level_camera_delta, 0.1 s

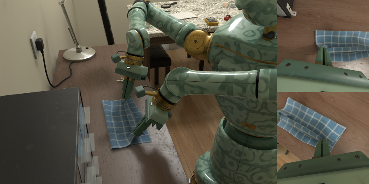R -67 544 817, -25 90 -35, -82 0 57, 2. L -22 546 624, -58 81 0, 1 0 100, 2. Camera 1388, -2 54 84, 100 4 0

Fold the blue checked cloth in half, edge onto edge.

R508518502502500499501 L507516502500500499499
